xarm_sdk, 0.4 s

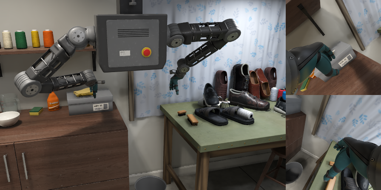R 329 -376 229, -1 0 -100, 100 0 -1, 96, tips 15 -13 123, 21 106 124, 4 106 125, -12 107 122. L 358 165 246, 33 -5 -94, -93 15 -34, 42, tips 15 -18 125, 21 -75 125, 4 -75 126, -12 -76 122. Base. Camera -1293 270 749, 92 -24 -30, -25 -97 -1
right.set_servo_cartesian([328.9, -376.2, 229.2, -179.6, 0.1, 90.0])
right.set_gripper_position(850)
right.move_thumb(15.2, -12.5, 122.8)
right.move_index(21.0, 105.7, 124.0)
right.move_middle(3.8, 106.4, 124.9)
right.move_ring(-12.4, 106.7, 121.6)
left.set_servo_cartesian([357.6, 164.8, 246.1, -160.3, 0.0, -99.1])
left.set_gripper_position(370)
left.move_thumb(15.0, -18.4, 124.6)
left.move_index(21.3, -75.3, 125.0)
left.move_middle(4.2, -75.1, 125.6)
left.move_ring(-12.4, -76.0, 121.6)
base.move(0.0, 0.0, 0.0)

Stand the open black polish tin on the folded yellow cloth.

right.set_servo_cartesian([329.2, -376.9, 229.6, -179.7, 0.1, 90.0])
right.move_thumb(15.3, -12.6, 122.7)
right.move_index(21.0, 106.0, 123.8)
right.move_middle(3.8, 106.3, 124.6)
right.move_ring(-12.4, 106.4, 121.7)
left.set_servo_cartesian([358.0, 164.1, 246.1, -160.2, 0.1, -99.0])
left.set_gripper_position(373)
left.move_thumb(14.8, -18.4, 124.6)
left.move_ring(-12.4, -76.1, 121.6)
base.move(0.2, -116.4, 0.1)
